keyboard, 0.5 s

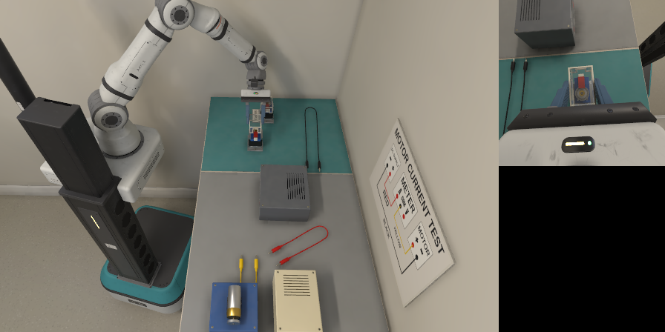R 35 908 980, 0 80 -60, -100 0 0, 45. Base. Camera 1045, 1 77 64, 100 -1 0

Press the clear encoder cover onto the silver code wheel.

> d2 f10 w3 e1 x10
